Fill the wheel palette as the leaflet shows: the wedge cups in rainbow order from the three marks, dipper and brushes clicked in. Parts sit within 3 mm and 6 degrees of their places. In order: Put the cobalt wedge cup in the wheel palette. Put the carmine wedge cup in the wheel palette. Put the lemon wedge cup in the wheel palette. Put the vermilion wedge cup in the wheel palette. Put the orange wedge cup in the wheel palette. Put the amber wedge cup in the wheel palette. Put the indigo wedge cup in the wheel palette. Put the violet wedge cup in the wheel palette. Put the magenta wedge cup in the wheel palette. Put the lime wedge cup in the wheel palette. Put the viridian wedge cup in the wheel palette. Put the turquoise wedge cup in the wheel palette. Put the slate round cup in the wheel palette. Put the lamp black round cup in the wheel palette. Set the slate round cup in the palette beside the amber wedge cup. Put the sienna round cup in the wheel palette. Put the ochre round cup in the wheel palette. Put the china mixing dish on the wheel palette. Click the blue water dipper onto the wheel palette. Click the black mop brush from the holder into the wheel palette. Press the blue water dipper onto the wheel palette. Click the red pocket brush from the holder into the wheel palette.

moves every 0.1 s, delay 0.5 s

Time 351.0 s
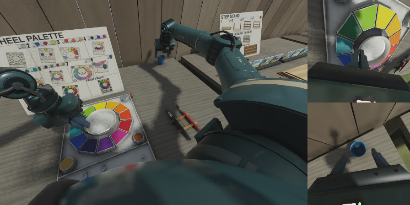C546 R514581442492585552599500516074e557538349 L439588309527596511588471538005e387522239 E461546

Le500504499
Re501496500
Le500504499
Re501495500
Le500504499
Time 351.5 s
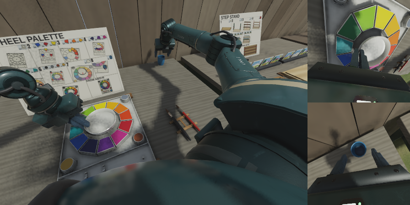C546 R514580442492585552599500515074e557536349 L439587309527596511588471538005e387520240 E461546

Re501496500
Le500504499
Re501496500
Le500504499
Re501495500
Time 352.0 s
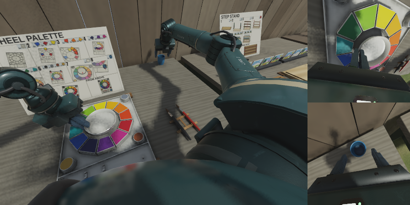C546 R514581442492585552599500516074e557538349 L439588309527596511588471538005e387522239 E461546

Le500504499
R500500500 L500500501
L500503499
hold
hold
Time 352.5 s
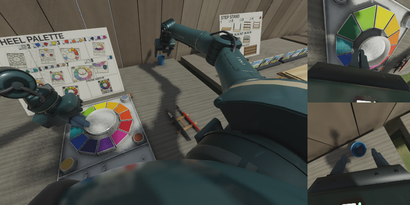C546 R514580442492585552599500515074e557536349 L439587309526596511588471538005e387520240 E461546

hold
L499499502
L499498503
L499498504
L498499504
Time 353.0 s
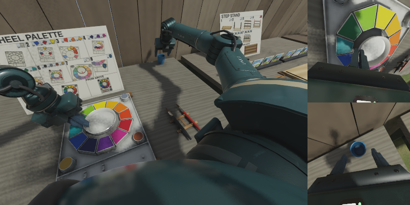C546 R514580442492585552599500516074e557536349 L439586309527596511588471538005e387521239 E461546

hold
hold
hold
L500500500
L500501500
L500502499
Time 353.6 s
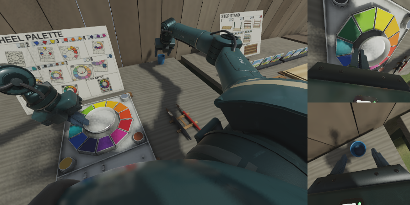C546 R514580442492585552599500515074e557536349 L438586310527596511588471538005e387521240 E461546

L500503499
L500503500
L500503500
L500502500
L499502501
L499503501
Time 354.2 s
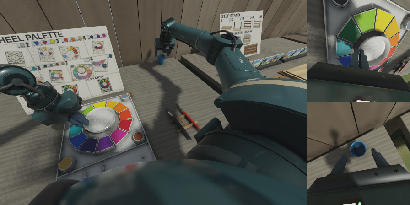C546 R514580442492585552599500515074e557536349 L438587310527596511588471538005e387521240 E461546

hold
L500502500
L500502501
hold
hold
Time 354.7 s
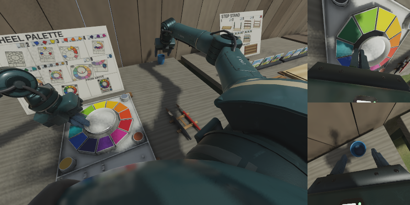C546 R514580442492585552599500515074e557536349 L438588310527596510588471537005e387522241 E461546

hold
L500500500501500500514
L500500500501500500505
hold
hold
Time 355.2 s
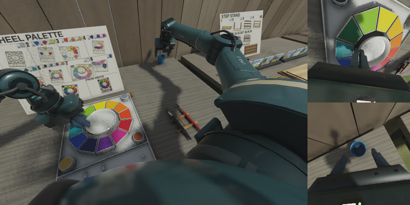C546 R514580442492585552599500515074e557536349 L438589311527596510588471537005e387523241 E461546

hold
hold
hold
hold
L500500500
hold
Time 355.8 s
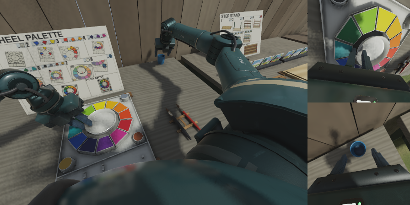C546 R514580442492585552599500515074e557536349 L438589311527596511588471537018e387522240 E461546

L500499500
L499497500
L499494500
L498490499
L496486498
L495481497
L494479497
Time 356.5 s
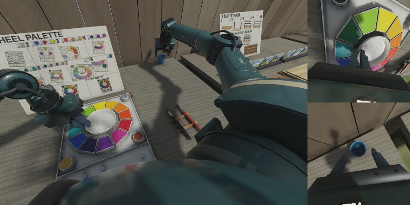C546 R514580442492585552599500515074e557536349 L438589311527596511588471537009e387522240 E461546

L494480498
L492480495
L488478489
L482478479
L477483469
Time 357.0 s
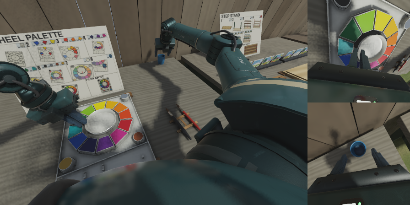C546 R514580442492585552599500516074e557536349 L436583310527596511588471537009e387520238 E461546

L475490463e486496459
L474493461
L473495460
L472496460
L473495462
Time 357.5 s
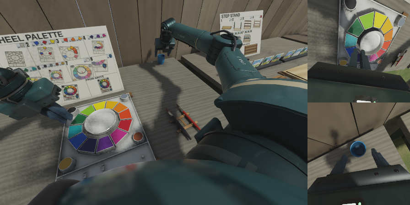C546 R514580442492585552599500516074e557536349 L431571305527596511588471537009e384516231 E461546

L473495462
L476496466
L479497471
L483498477
L487498483e503502482
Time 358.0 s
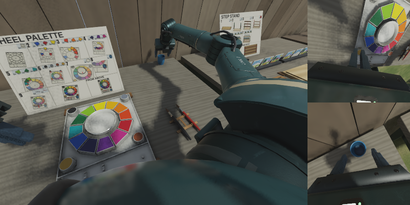C546 R514580442492585552599500516074e557537349 L417568285527596512588471537009e378517207 E461546

L492499489
hold
hold
L500500500
hold
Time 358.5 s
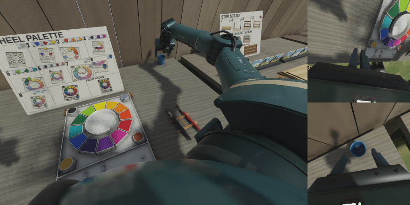C546 R514580442492585552599500516074e557537349 L405566268527596512588471537009e377522188 E461546

R499501501500500500496 Le500504501
R499504503
R498507505
R498509507
R499512509
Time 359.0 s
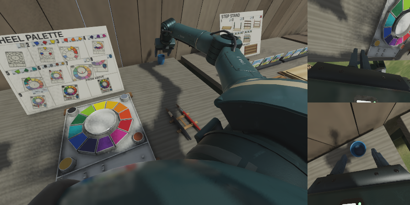C546 R514580442492585552599500515074e557536349 L403565265527596511588471537009e378522185 E461546

R499514510
R498513510500500500503
R498511509
R498509507500500500497
R499506505
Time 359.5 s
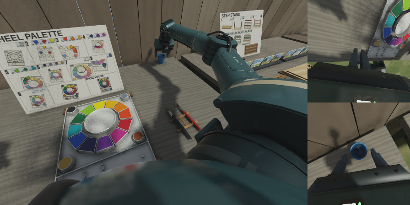C546 R513582444492585552599500516070e554537350 L403564265527596511588471537009e378522185 E461546

R499504503
hold
hold
hold
hold
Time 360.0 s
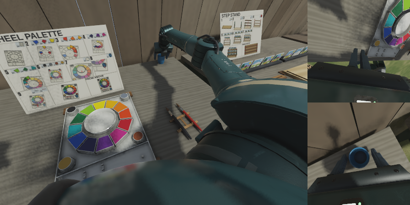C546 R512588449492585552599500516069e545540350 L403564265527596511588471537009e378522185 E461546

R500500501
hold
hold
hold
R500500500500500500492
hold
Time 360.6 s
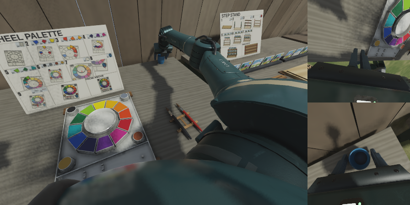C546 R512589449492585552599500516069e543540351 L403564265527596511588471537009e378522185 E461546

R500500500500500500492
hold
R500500500500500500492
hold
R500500500500500500492
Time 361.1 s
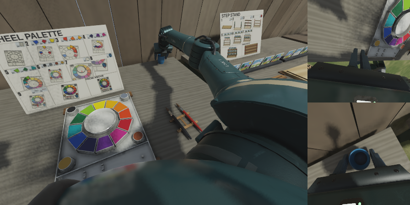C546 R512589450492585552599500516061e542540351 L403564265527596511588471537009e378522185 E461546

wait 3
R500492499
R501484497
R501476494
R500473489
R497475478
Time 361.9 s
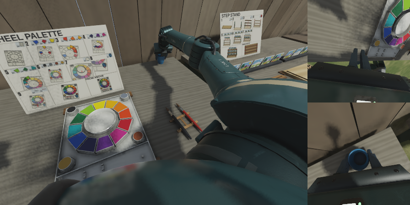C546 R512589450492585552599500516050e542540351 L403564265527596511588471537009e378522185 E461546

R495480467
R495485460
R495489459
R495492463
R496494470
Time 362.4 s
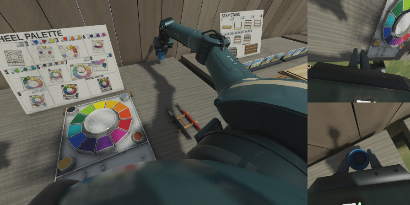C546 R512578446492585552599500516050e548536350 L403564265527596511588471537009e378522185 E461546

R496496478
R496497484
R498499491
hold
hold
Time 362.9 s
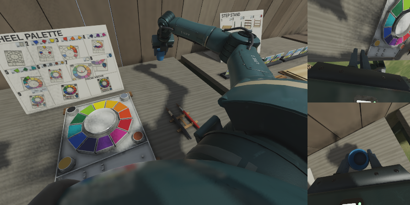C546 R509572427492585553599500516050e567534346 L403564265527596511588471537009e378522185 E461546

hold
B497500500
B487500500
B472500500
B458500500
B448500500
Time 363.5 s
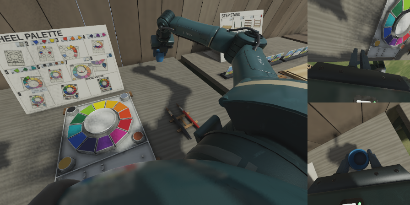C546 R508571421492585552599500515050e570534345 L403564265527596511588471537009e378522185 E461546

B441500500
B438500500
B441500500
B446500500
B456500500
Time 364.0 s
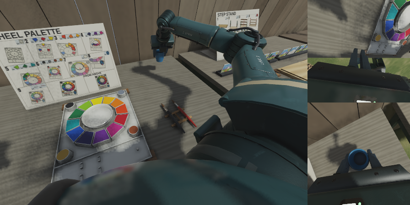C546 R508571421492585552599500516050e572534343 L403564265527596511588471537009e380522183 E461546

B468500500
L499501501 B483500500
hold
hold
hold
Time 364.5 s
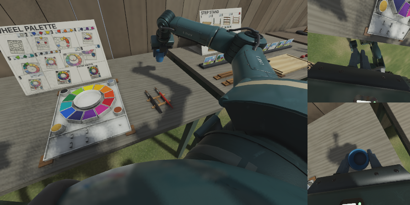C546 R508571421492585552599500516050e571534344 L403564265527596511588471537009e379522184 E461546

hold
hold
hold
R497500493
R493500484
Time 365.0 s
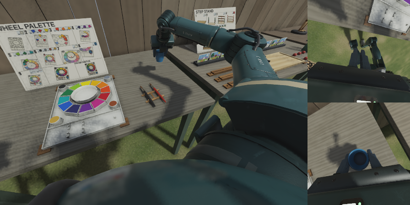C546 R508571421492585552599500516050e570534345 L403564265527596511588471537009e378522185 E461546

R488500475500499500500
R484501470500497500500
R481501464499495500500
R478500460499495500500
R477500458499494500500
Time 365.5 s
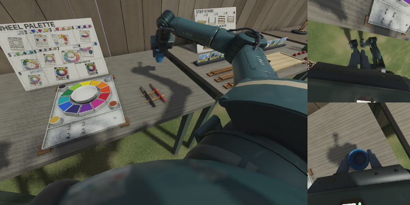C546 R507571419492585552599500516050e570534345 L403564265527596511588471537009e378522185 E461546

R477500457499494500500
R477500456499494500500
R476499456499494500500e492495503
R477500456499494500500
R478500457500494500500
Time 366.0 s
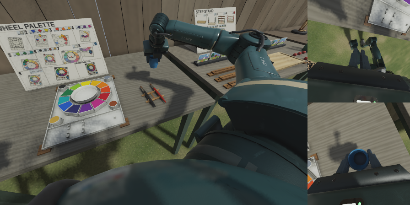C546 R498571401488585551598500522050e573534344 L403564265527596511588471537009e378522185 E461546

R477501457500494500500
R475501457500494500500
R475501457499494500500
R476501456500494500500e473494507
R477501457500494500500
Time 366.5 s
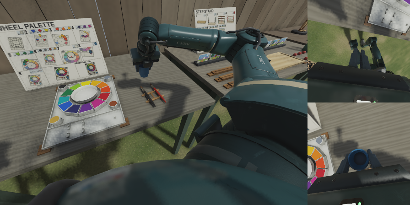C546 R486571378483585549595500533050e570533345 L403564265527596511588471537009e378522185 E461546

R476500457500494500500
R477501456500494500500
R478501455500494500500e462494502
R479504457500496500500
R480509463500498500500
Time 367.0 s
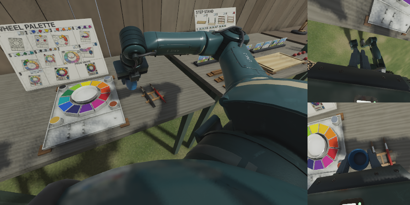C546 R473572355478585547590500543050e559533348 L403565265527596511588471537009e378522185 E461546

R486518474
R493525486
R498524495
R500518499
R501510500
